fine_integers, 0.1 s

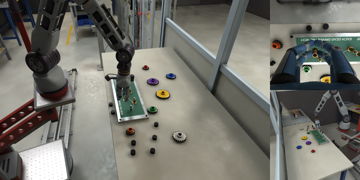R 599 -260 937, -10 3 -99, 21 98 1, 0, tips 19 -8 144, 18 4 143, -18 13 146, -18 -14 146. Base. Camera 358 -970 1548, 33 73 -60, 91 -41 0
59943,-25978,93680,-3187,-30170,-297,0,1850,-751,14392,1842,449,14282,-1842,1271,14570,-1842,-1391,14576,0,0,0

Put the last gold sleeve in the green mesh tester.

61158,-29383,93780,-3198,-30191,-205,0,1850,-298,14172,1842,-48,14084,-1842,-146,13956,-1842,10,13979,8,21,1
